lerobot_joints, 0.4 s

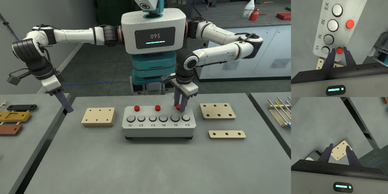R joints 131 72 -118 97 -77 100 -102, 420 -432 228, 0 0 -100, -82 -57 0, 55. L joints 91 27 -86 103 -88 95 -172, 424 77 139, 0 0 -100, -93 -37 0, 35. Torso joints 342. Base. Camera 858 -93 664, -71 1 -71, 9 99 -7
{"right_j1.pos": 130.6, "right_j2.pos": 72.1, "right_j3.pos": -117.8, "right_j4.pos": 97.3, "right_j5.pos": -77.0, "right_j6.pos": 99.6, "right_j7.pos": -101.7, "right_grip.pos": 43, "left_j1.pos": 91.1, "left_j2.pos": 26.7, "left_j3.pos": -85.6, "left_j4.pos": 103.2, "left_j5.pos": -87.9, "left_j6.pos": 94.6, "left_j7.pos": -171.6, "left_grip.pos": 28, "t1.pos": 341.8, "forward.pos": 0.0, "left.pos": 0.0, "turn_left.pos": 0.0}

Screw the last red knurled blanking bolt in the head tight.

{"right_j1.pos": 130.6, "right_j2.pos": 72.1, "right_j3.pos": -117.8, "right_j4.pos": 97.3, "right_j5.pos": -77.0, "right_j6.pos": 99.6, "right_j7.pos": -101.7, "right_grip.pos": 43, "left_j1.pos": 91.1, "left_j2.pos": 26.7, "left_j3.pos": -85.7, "left_j4.pos": 103.2, "left_j5.pos": -87.9, "left_j6.pos": 94.6, "left_j7.pos": -150.5, "left_grip.pos": 31, "t1.pos": 341.8, "forward.pos": 0.0, "left.pos": -0.1, "turn_left.pos": 0.0}
